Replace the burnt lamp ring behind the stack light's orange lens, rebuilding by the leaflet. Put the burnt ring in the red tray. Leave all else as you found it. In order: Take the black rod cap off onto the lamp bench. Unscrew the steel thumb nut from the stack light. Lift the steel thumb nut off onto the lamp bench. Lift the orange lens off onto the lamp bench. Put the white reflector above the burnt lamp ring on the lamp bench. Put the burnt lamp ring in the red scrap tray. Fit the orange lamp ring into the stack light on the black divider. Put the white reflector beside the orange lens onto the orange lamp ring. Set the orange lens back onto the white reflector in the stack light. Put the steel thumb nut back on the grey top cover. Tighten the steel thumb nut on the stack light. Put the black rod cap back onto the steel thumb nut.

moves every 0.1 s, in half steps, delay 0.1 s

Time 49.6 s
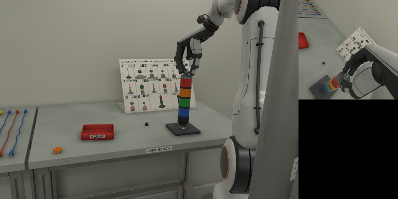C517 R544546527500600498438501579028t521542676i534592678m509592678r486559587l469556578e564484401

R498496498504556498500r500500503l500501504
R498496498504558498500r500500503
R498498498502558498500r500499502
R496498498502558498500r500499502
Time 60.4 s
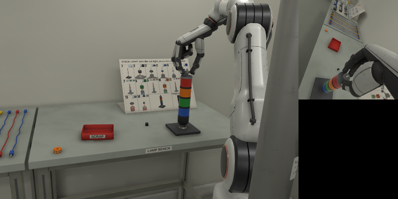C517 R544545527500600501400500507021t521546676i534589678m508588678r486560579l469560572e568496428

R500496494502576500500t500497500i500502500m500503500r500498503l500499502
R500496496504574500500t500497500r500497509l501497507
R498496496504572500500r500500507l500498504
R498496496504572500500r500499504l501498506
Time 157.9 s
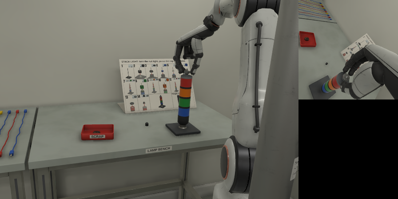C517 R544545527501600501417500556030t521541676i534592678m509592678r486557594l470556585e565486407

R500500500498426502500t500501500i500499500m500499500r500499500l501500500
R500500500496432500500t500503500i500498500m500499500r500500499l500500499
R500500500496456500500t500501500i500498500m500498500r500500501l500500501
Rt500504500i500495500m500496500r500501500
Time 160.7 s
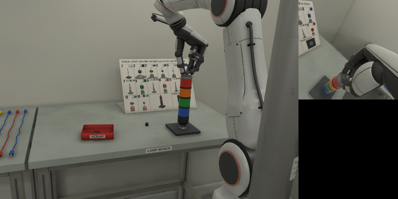C517 R543545527499600501589500546016t521547676i534585678m508585677r486560580l469560572e553486407

R498496500496566500500t503509498i499495499m500496499r500501500
R498498500496540500500t501503499i500498499m500499499
R500498500498512500500t500499500i500501500m500500499r500499500
R500498498498502500500t500498500m500501500r500499500
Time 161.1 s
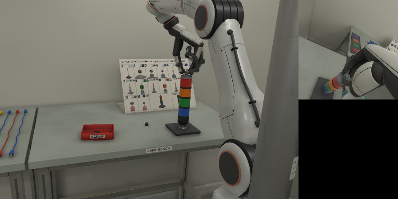C517 R543545528500600501600500510018t520547676i534586678m508587678r486561580l469560572e546494422

R500496498498496500500t500498500i500502500m500501500
R500498498498470498500t500497500i500502500m500502500
R502498496500440498500t500497500i500504500m500503500
R500496494502428500500m500503500
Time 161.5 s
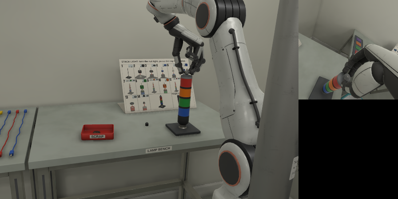C517 R543545528501600499597499525023t520544676i534588678m508589678r486560580l469560572e547493420

R500494494502422502500i500503500r500499503l500499502
R500496496502416502500t501498501r500496504l501497507
R502496496504416502500m501501500r500498508l500498505
R502496494504422502500l501497505
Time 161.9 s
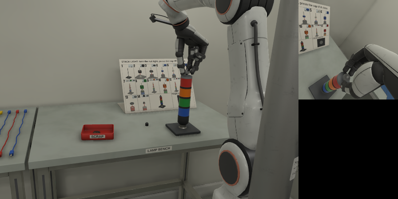C517 R543545527501600498565501576029t521542677i534592678m508591678r486557584l469557577e554485403

R504494494504428502500r500500504l501498504
R504496496504432502500r500500503l501498504
R504496498504438502500r500500503l501500503
R504496498504442502500r500500503
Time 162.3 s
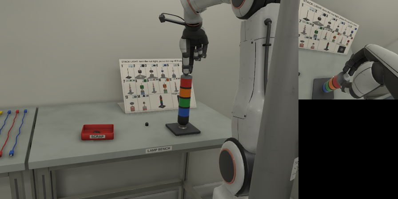C517 R543545527501600498516501599030t521541677i534592678m509592678r486557590l470555582e560482393

R502496498504444502500r500500503l500501502
R502498498502444504500
R504500500500444504500l500500501
R504500500500444502500
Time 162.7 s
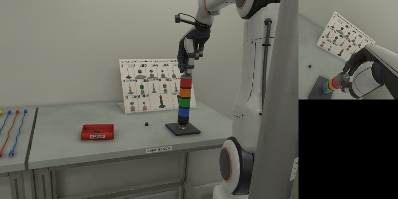C517 R543545527501600500473501596030t521541677i534592678m509592678r486557593l470556584e562482392

R502498498500444502500
R502498498500442502500
R502498500500434502500
R502500500498430502500
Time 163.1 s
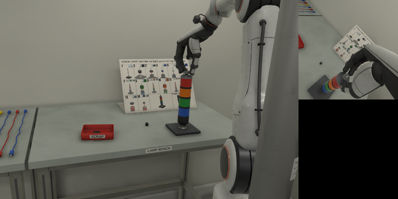C517 R544545527501600501434500576030t521541677i534592678m509592678r486557594l470555585e563484400

R502500500498428502500t500502500i500499500
R502500500498426502500t500501500m500499500
R500500500498424502500i500499500
R500500500496432502500
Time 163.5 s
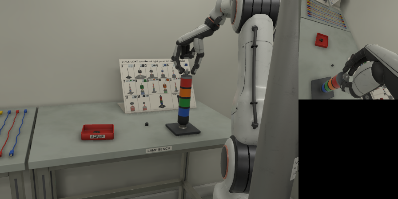C517 R544545527501600502404500529028t521542677i534591678m509592678r486557594l470555585e566490417

R500500500496460502500
hold
R500498496496500500500
hold
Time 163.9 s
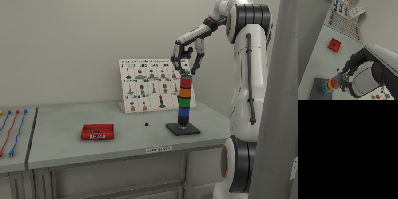C517 R544545528499600501400499505028t521542677i534591678m509591678r486557594l470555585e568497429

hold
Rt500504500i500496500m500497500
Rt500506500i500494500m500495500
Rt500506500i500494500m500495500
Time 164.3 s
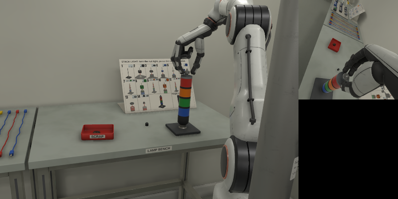C517 R544545528500600500400500505024t521544677i534589678m509589678r486557594l470555585e568497430

R500500496500504500500t500501500i500498500m500499500
R500500496500530500500t501505498i499497499m500499499r499501499l500500499
R500498496500560500500t501509497i499496498m500498498r499501496l501500496
R500494494502574500500t502514496i498494498m499495498r500500496
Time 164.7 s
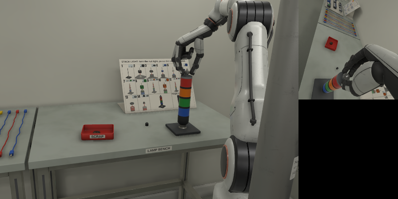C517 R544546528500600499402500521019t521547677i534586678m509587677r486557593l470555584e568495427

R500494494504574500500i499493498r500500496l501501496
R498494496504574500500r500500496l501501496
R498494496504572500500i499492497m500495498r500501496
R496494496504566498500t502513496r500501496l500501497
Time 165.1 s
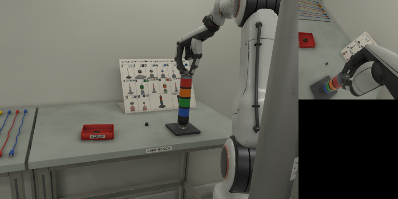C517 R544546527499600498428501570016t520548676i534586678m508585677r486557587l470556578e565486408

R496494496504562498500r500501496l500501497
R496494496504558498500
R498494498504558498500t503513496i498493498r500501497l500501497
R498494498502556498500
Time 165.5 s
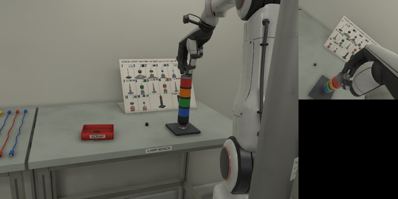C517 R544546527499600499468501595016t520548676i534586678m508585677r486558583l470558575e562482395

R496494498502556498500m500496499r499502498l500501498
R496494498502556498500
R498494500502556498500
R498494500502562498500t503512497r500502499
